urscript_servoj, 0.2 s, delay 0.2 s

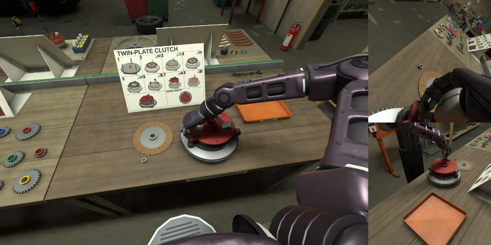R joints 105 53 -128 115 113 -31 -41, 416 -118 979, 0 0 -100, 15 99 0, 10, tips 12 27 104, 20 51 105, 5 49 105, -8 36 47, -18 35 43. Torso joints 732. Base. Head -13 52. Camera 124 -21 1446, 60 -14 -79, -23 -97 0
servoj([1.8293, 0.9332, -2.2297, 2.0037, 1.9783, -0.5417, -0.7201])
rq_move(223)
set_thumb([0.012, 0.027, 0.104])
set_index([0.020, 0.051, 0.105])
set_middle([0.005, 0.049, 0.105])
set_ring([-0.008, 0.036, 0.047])
set_little([-0.018, 0.035, 0.043])
set_torso([0.732])
set_base([0.000, 0.000, 0.0000])
set_head([-0.2311, 0.9069])

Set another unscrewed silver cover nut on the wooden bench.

servoj([1.6958, 0.9088, -2.0446, 1.8756, 2.1639, -0.8036, -1.1445])
rq_move(255)
set_thumb([0.014, 0.039, 0.100])
set_index([0.019, 0.046, 0.103])
set_middle([0.005, 0.044, 0.103])
set_ring([-0.009, 0.036, 0.047])
set_little([-0.018, 0.034, 0.043])
set_base([0.000, 0.000, 0.0004])
